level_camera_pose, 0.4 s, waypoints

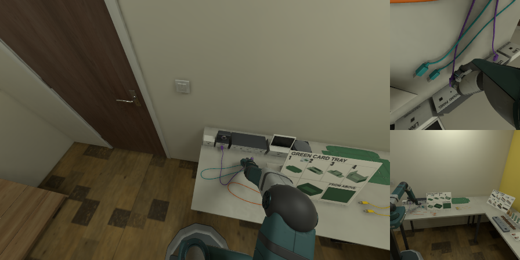R 375 814 350, 79 39 47, -60 64 47, 0, tips 19 57 117, 24 75 125, 5 41 64. Base. Head 100 54. Camera 877, 0 81 59, 100 0 0
R594704337579539547440564547000t500500500i500500500m500500500 B500500500 E500500

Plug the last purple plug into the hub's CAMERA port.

R597700339568540562446584504000t502506497i499490498
